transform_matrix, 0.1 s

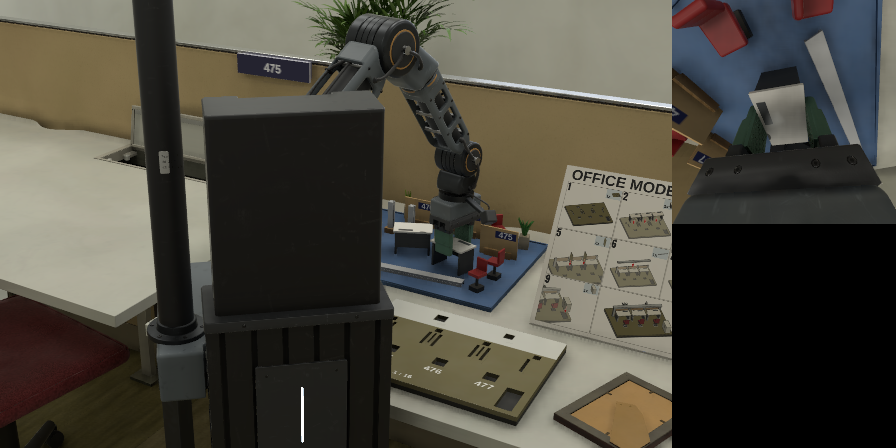R 335 -387 65, 0 0 -100, -54 84 0, 47. Base. Camera -1267 137 812, 91 -16 -39, -17 -99 0
matrix: -0.845 -0.535 0.000 0.335 -0.535 0.845 -0.001 -0.387 0.001 0.000 -1.000 0.065; gripper: 0.047
base: 0.000 0.000 0.000

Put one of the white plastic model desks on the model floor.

matrix: -0.845 -0.535 0.000 0.336 -0.535 0.845 -0.001 -0.387 0.001 0.000 -1.000 0.071; gripper: 0.037
